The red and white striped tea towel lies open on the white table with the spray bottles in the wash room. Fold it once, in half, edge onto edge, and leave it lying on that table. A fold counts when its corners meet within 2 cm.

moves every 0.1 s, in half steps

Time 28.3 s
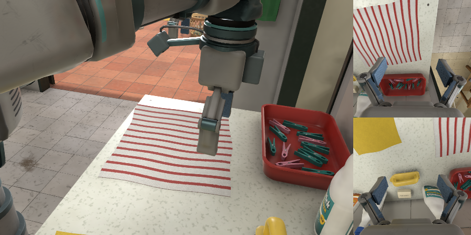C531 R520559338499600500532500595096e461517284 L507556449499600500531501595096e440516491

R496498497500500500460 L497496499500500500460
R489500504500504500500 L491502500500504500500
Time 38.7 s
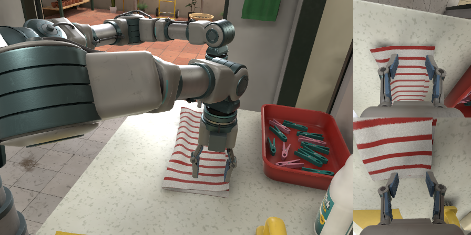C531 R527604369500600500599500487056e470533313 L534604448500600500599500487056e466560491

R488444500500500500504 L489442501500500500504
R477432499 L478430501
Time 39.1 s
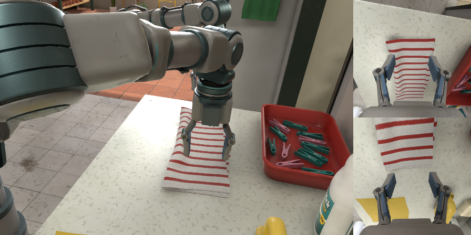C531 R522592369500600500599500487067e468525310 L530592448500600500599500487067e465557492

R427434508500500500529 L429434507500500500529
R416448510 L418448509
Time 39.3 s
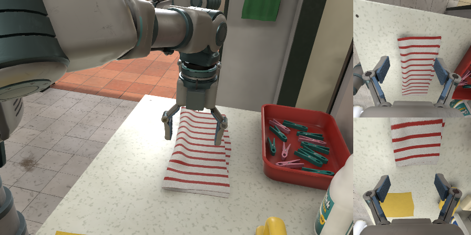C531 R515585370501600500599499487087e465518307 L522585449501600500599499487088e460554494

R414462509e476454486 L414462509
R429478507e481468495 L429476507e443474520
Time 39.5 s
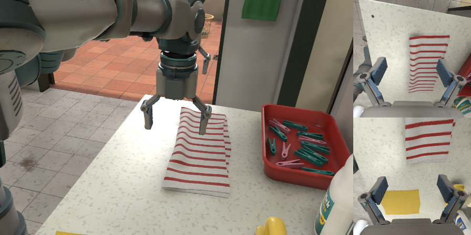C531 R504580372501600500599499487096e462512304 L511580451501600500599499487096e452549497

R450488505e490484499 L450486505
R477496504e497496504 L476494502
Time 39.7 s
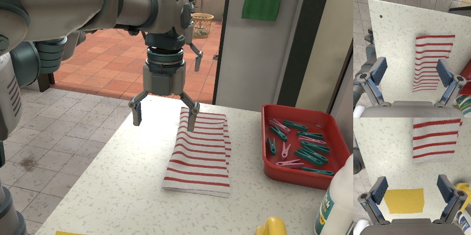C531 R500579372501600500599499487096e460509303 L507579451501600500599499487096e447547499

R493498499 L493498499
hold
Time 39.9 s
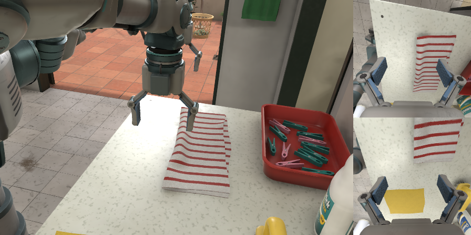C531 R500579372500600500599500487096e460509303 L507579452500600500599500487096e446547499

R497498499 L497498499
hold
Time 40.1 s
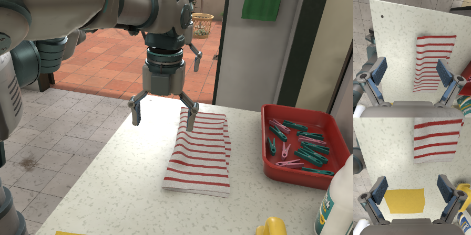C531 R500579373500600500599500487096e460509304 L507579452500600500599500487096e446547499

hold
hold
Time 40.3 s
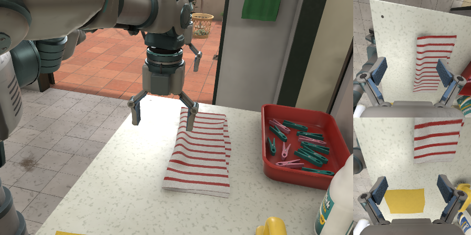C531 R499579373500600500599500487096e460509304 L507579452500600500599500487096e446547499

hold
hold
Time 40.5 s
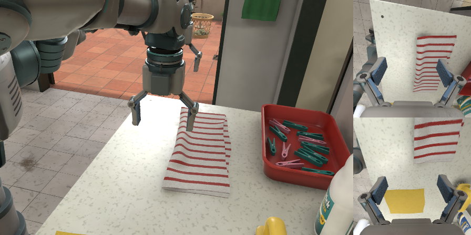C531 R500579373500600500599500487096e460509304 L507579452500600500599500487096e446547499

hold
hold
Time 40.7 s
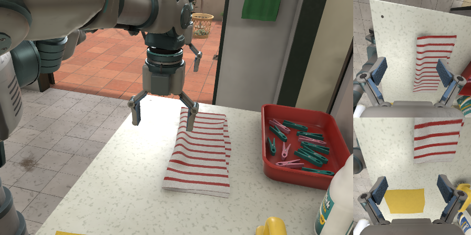C531 R500579373500600500599500487096e460509304 L507579452500600500599500487096e446547499

hold
hold
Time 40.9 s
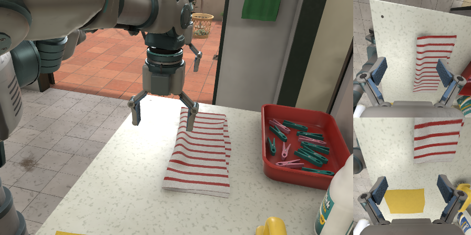C531 R500579373500600500599500487096e460509304 L507579452500600500599500487096e446547499

done
